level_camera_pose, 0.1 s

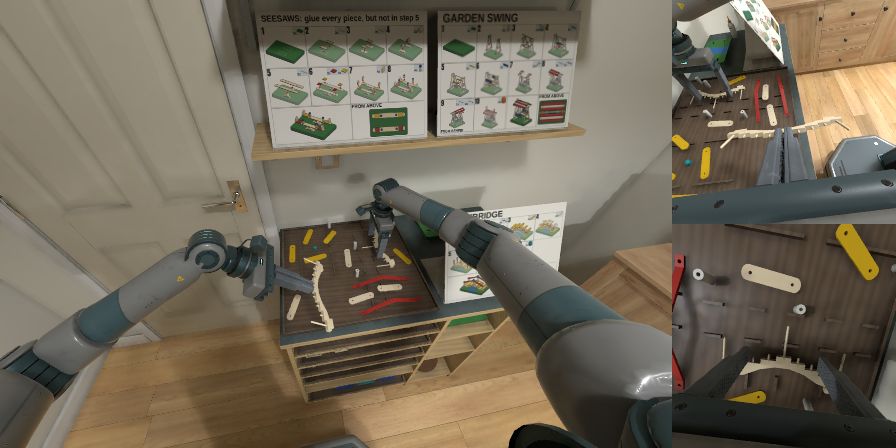R 156 703 657, -3 100 4, -17 -4 99, 108. L -73 542 354, 71 69 13, 18 0 -98, 3. Base. Head -10 42. Camera 736, 0 67 74, 100 0 0
R539676414497600504483496599108 L482636339571569513518500402003 B500500500 E500500

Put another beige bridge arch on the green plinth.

R539678415497600504483495598107 L482636339571569513518500402000
